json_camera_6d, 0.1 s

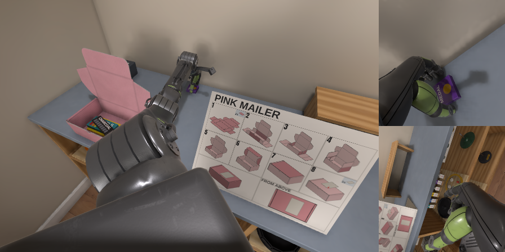R 399 483 168, -30 -62 73, 83 22 52, 72, tips 15 -12 123, 15 106 123, 6 44 75, -10 41 66, -21 39 59. L 25 -209 933, -11 63 76, -34 70 -63, 69, tips 15 -5 125, 21 -88 125, 4 -90 125, -12 -91 122, -27 -93 108. Base. Head 66 48. Camera 579, 0 -67 -74
{"right": {"position": [0.399, 0.483, 0.168], "rotation": [0.480, -0.755, -0.447, 0.825, 0.216, 0.522], "gripper": 0.072, "thumb": [0.015, -0.012, 0.123], "index": [0.015, 0.106, 0.123], "middle": [0.006, 0.044, 0.075], "ring": [-0.010, 0.041, 0.066], "little": [-0.021, 0.039, 0.059]}, "left": {"position": [0.025, -0.209, 0.933], "rotation": [0.935, 0.328, -0.136, -0.337, 0.700, -0.630], "gripper": 0.069, "thumb": [0.015, -0.005, 0.125], "index": [0.021, -0.088, 0.125], "middle": [0.004, -0.090, 0.125], "ring": [-0.012, -0.091, 0.122], "little": [-0.027, -0.093, 0.108]}, "base": [0.000, 0.000, 0.000], "head": [1.152, 0.837]}

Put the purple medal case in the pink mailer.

{"right": {"position": [0.399, 0.483, 0.168], "rotation": [0.481, -0.754, -0.447, 0.825, 0.216, 0.522], "gripper": 0.072, "thumb": [0.015, -0.012, 0.123], "index": [0.016, 0.105, 0.124], "middle": [0.006, 0.044, 0.075], "ring": [-0.010, 0.041, 0.065], "little": [-0.021, 0.039, 0.059]}, "left": {"position": [0.025, -0.202, 0.942], "rotation": [0.935, 0.328, -0.136, -0.337, 0.701, -0.629], "gripper": 0.069, "thumb": [0.015, -0.003, 0.124], "index": [0.021, -0.090, 0.125], "middle": [0.004, -0.091, 0.125], "ring": [-0.012, -0.090, 0.122], "little": [-0.028, -0.092, 0.108]}, "base": [0.000, 0.000, 0.000], "head": [1.152, 0.837]}
